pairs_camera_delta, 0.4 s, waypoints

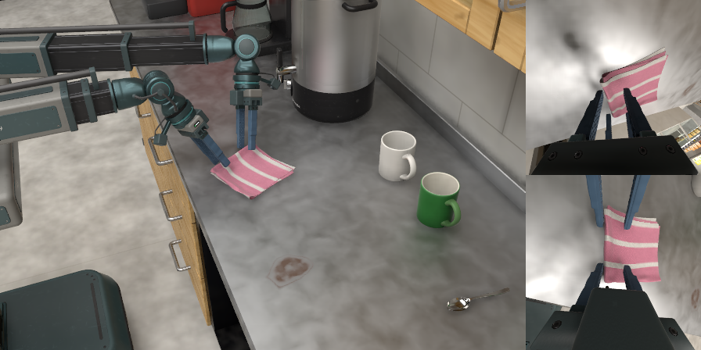R -106 -36 1429, 53 67 51, 59 14 -80, 38. L -42 -77 1477, -2 99 15, 59 13 -79, 38. Camera 890, -4 -78 -62

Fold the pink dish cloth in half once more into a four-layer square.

R: position x=-14 y=-29 z=-3 rotation rx=-10.2 ry=+5.8 rz=-6.6 | L: position x=-15 y=-29 z=-3 rotation rx=-10.0 ry=+6.0 rz=-6.9
